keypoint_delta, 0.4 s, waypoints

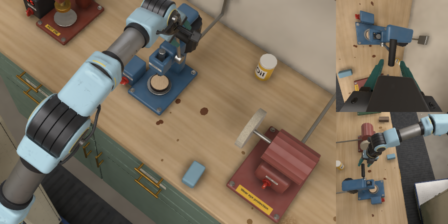R 106 1032 780, 31 87 39, 54 -50 68, 47. Camera 2298, 6 89 46, 100 -6 0

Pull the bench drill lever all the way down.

R514535516502498504498503498
